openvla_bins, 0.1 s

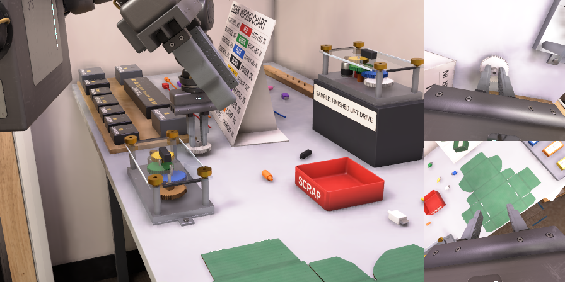R 12 -54 567, 60 77 23, -9 35 -93, 50. L -31 -1 1277, 3 94 35, -95 14 -29, 16. Base. Camera 1272, -3 -94 -35

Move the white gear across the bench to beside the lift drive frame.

128 128 128 128 128 128 117 130 129 128 128 128 128 25 128 128 128
